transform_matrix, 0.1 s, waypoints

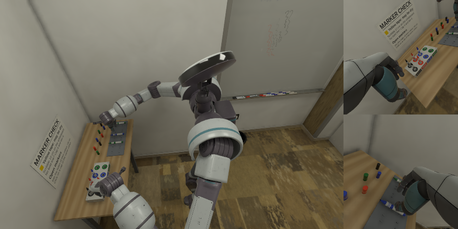R 690 -418 896, 0 0 -100, 5 -100 0, 30, tips 22 33 153, 34 83 154, 9 83 155. L 581 227 1045, 0 0 -100, -94 34 0, 40, tips 21 -28 153, 34 -88 154, 9 -88 154. Base. Camera 189 689 2056, -1 -72 -69, -100 6 -5
right matrix: 0.999 0.054 -0.002 0.690 0.054 -0.999 0.003 -0.418 -0.001 -0.003 -1.000 0.896; gripper: 0.030; thumb: 0.022 0.033 0.153; index: 0.034 0.083 0.154; middle: 0.009 0.083 0.155
left matrix: -0.337 -0.941 0.003 0.581 -0.941 0.337 0.002 0.227 -0.003 -0.002 -1.000 1.045; gripper: 0.040; thumb: 0.021 -0.028 0.153; index: 0.034 -0.088 0.154; middle: 0.009 -0.088 0.154
base: 0.000 0.000 0.000

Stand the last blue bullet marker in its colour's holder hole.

right matrix: 0.998 0.067 -0.004 0.692 0.067 -0.998 0.001 -0.405 -0.004 -0.002 -1.000 0.847; gripper: 0.027; thumb: 0.022 0.036 0.153; middle: 0.009 0.081 0.154
left matrix: -0.337 -0.941 0.011 0.581 -0.941 0.337 0.009 0.228 -0.013 -0.007 -1.000 1.045; index: 0.034 -0.088 0.155; middle: 0.009 -0.087 0.154
base: -0.001 0.000 0.001
